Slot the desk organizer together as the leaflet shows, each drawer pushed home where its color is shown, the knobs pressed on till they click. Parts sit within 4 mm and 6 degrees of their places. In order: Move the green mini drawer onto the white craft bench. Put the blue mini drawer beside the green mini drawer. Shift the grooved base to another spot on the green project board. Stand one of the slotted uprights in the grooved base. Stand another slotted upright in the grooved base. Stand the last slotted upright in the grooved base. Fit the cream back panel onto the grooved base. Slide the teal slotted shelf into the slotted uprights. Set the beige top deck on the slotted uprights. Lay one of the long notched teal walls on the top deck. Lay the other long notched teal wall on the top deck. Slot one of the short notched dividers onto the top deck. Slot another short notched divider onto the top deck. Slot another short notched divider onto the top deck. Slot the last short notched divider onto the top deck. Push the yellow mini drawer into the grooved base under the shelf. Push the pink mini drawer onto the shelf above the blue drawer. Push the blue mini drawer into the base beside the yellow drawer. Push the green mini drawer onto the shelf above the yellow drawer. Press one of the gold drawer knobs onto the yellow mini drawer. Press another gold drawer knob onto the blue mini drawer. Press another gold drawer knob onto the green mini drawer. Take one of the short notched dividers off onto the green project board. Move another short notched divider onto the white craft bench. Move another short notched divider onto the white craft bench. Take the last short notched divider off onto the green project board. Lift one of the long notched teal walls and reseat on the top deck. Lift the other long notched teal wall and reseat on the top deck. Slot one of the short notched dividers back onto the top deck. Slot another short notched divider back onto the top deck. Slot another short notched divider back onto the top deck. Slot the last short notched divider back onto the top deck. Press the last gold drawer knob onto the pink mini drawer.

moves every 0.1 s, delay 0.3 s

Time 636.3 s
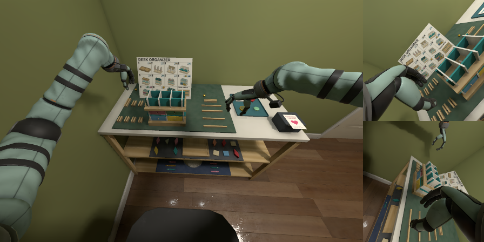C547 R556588345500600501417500555041t513513605i518565605m503566605e616534274 L438575379500600500485500401040t513487605i518435605m504434605e400566301

B549509479
B554510477
B558511476
B560512476
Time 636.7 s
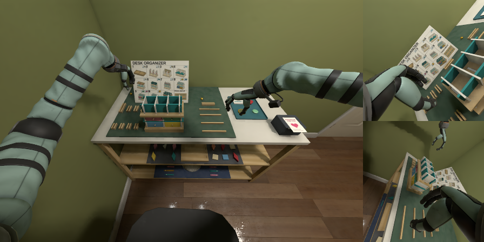C547 R556589345500600500416500555041t513513605i518565605m503566605e616534274 L438576380500600500485500401040t513487605i518435605m504434605e400566301

B558511476
B556511476
B553510478
B547509481
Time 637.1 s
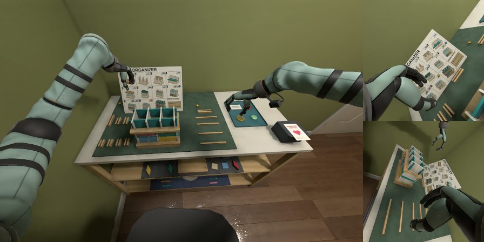C547 R556589345500600500416500555041t513513605i518565605m503566605e616534273 L438576379500600500485500401040t513487605i518435605m504434605e400566300

B539508484
B530506487
B521504491
B511502495
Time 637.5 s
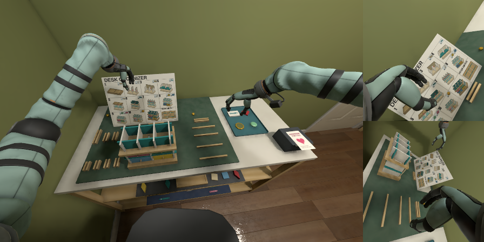C547 R556589344500600500417500555041t513513605i518565605m503566605e617534271 L438576378500600500485500401040t513487605i518435605m504434605e400566299

hold
hold
hold
hold
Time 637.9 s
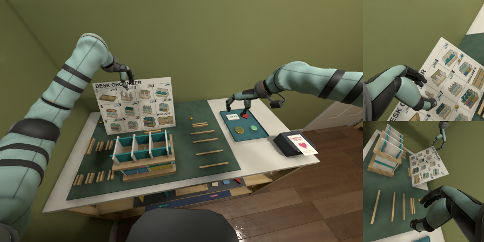C548 R556589343500600500416500555041t513513605i518565605m503566605e617534270 L438576378500600500485500401040t513487605i518435605m504434605e399566298

hold
hold
hold
hold
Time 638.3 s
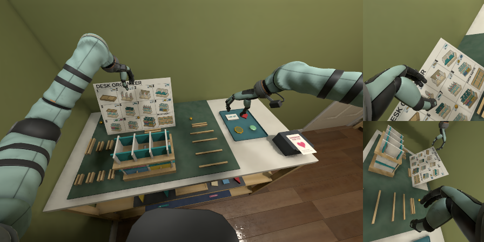C547 R556588344500600500416500555041t513513605i518565605m503566605e616534274 L438575379500600500485500401040t513487605i518435605m504434605e400566301

hold
Rm500499500 L499498498
R497499502 L495499499
R495499505500501500500t500501500 L490499499
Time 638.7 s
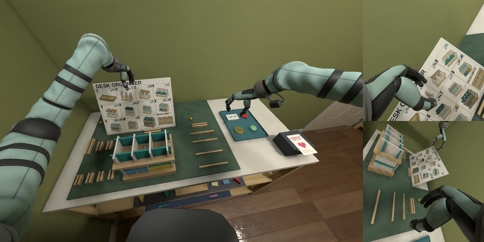C547 R556589344500600500416500555041t513513605i518565605m503566605e616534273 L438576379500600500485500401040t513487605i518435605m504434605e400566300

R491499509500503500500 L483499498
R486498512500504500500 L476499496t500499500
R482497516500505500500i500499500 L467499495500499500500m500501500
R479497520501506500500i500500501 L461499495m499500500
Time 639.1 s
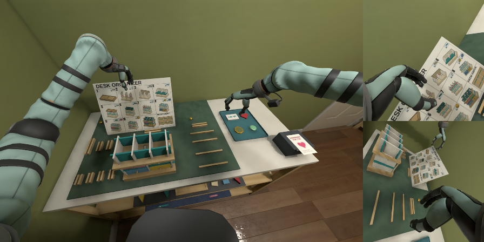C547 R555589346500600500417500556040t513513605i518565605m503565605e615534274 L436576379500600500485500401040t513487605i518435605m504434605e398566299

R478498523501506500500t500505500i500497500m500498500 L458499495t500495500i500503500m500501500
R478499524501506500500t500501500i500499500m500499500 L457498494500499500500t500499500i500500501m501500500
R478499525501506500500t500504500i500497500m500498500 L458499494t500496500i500503500m500502500
R478500526501507500500t500499500i500500501m500499500 L458501496t500501500i500501500
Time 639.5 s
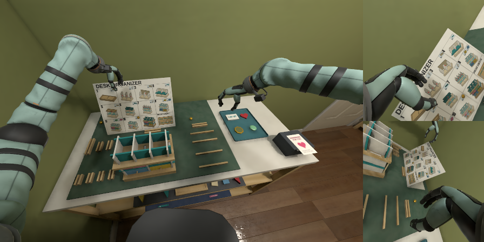C547 R548588353500600500421500562039t513514605i518565605m503565605e609534281 L422576378500600500486500401039t513486605i518435605m503435605e392566295

R476501526501507500500i500501500 L458504499
R475500525501507500500i500501500 L458507501500499501500i500499500
R476499526501508500500e464501519 L458509502
R476498527501508500500e460502519 L459511502500499500500
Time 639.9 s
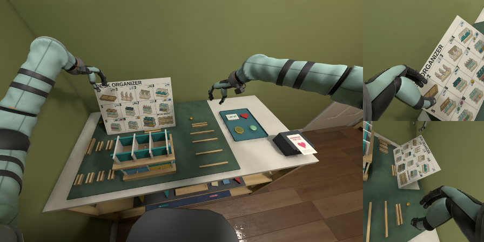C547 R539589365500600499427500569034t513517605i518563606m503563605e599535291 L404576377500600500486500401034t513483605i518437606m503436605e386565289

R476496527501507500500 L462512503501499500500
R477496526502507500500 L465511503501499501500
R481496522502506499500 L470508504
R486497517501505500500 L476507503500499501500
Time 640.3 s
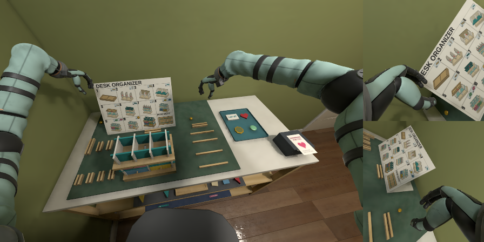C547 R528589377500600499435501576036t513515605i518564606m503563605e584536299 L385581378501600500487500401035t513485605i518436606m503437605e384565287

R490498511501504500500 L485504502
R494499505 L492502500
R498499501501501500500 L497500499
hold
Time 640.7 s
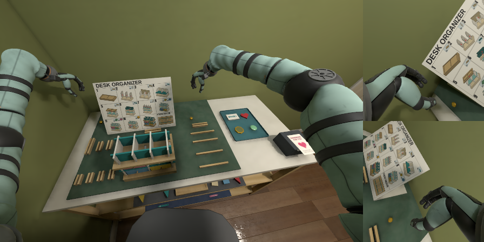C547 R520588387500600499441501581036t513515605i518564606m503563605e568539304 L372586380501600500488500401036t513485605i518436606m503437605e386562289

hold
L502498498
hold
R502498498
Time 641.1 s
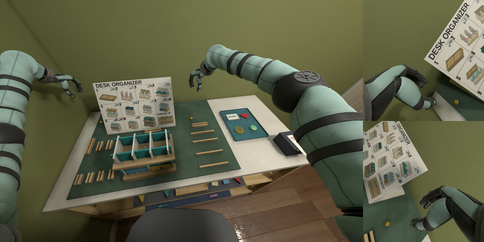C547 R517588390500600500444500583036t513515605i518564606m503563605e563540305 L368587381500600500488500401036t513485605i518436606m503437605e387561291

R503498498
hold
hold
hold
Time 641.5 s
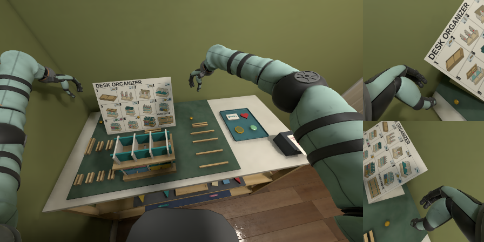C547 R517588390500600500444500583036t513515605i518564606m503563605e564540305 L368587381500600500489500401036t513485605i518436606m503437605e387561291

R501501498 L501499498
R500507498e498515502 L501504498e503506504
R500513498e502525504 L501512499e503516505
R501519499e505531506 L502518500e500523505
R501523499499500500500e506534507 L502522500e498527503
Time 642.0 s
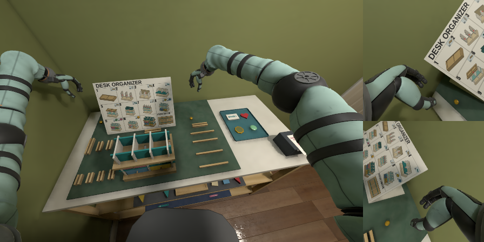C547 R518588390500600500444500583036t513515605i518564606m503563605e564540305 L368587381500600500489500401036t513485605i518436606m503437605e387561291

R501525499e506534507 L501524499499500500500e497528503
R502523499e507532507 L501522498e497528503
R502521498e507531507 L501521498e497529502
R501520498e507530507 L501519498e496527502
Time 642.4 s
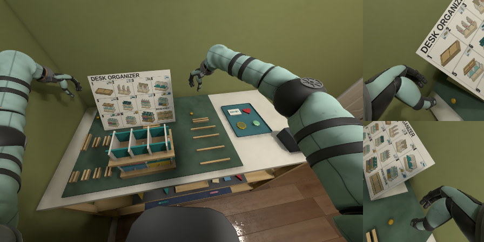C549 R517590386500600499444501583036t513515605i518564606m503563605e566544303 L368589378500600500489500401036t513485605i518436606m503437605e386562287

R501519498e506529507 L501518498e496526503
R501519498e506529507 L501519498e496526503
R501519498e505528507 L501519498e496525503
R501518498e505527507 L501518498e496524503
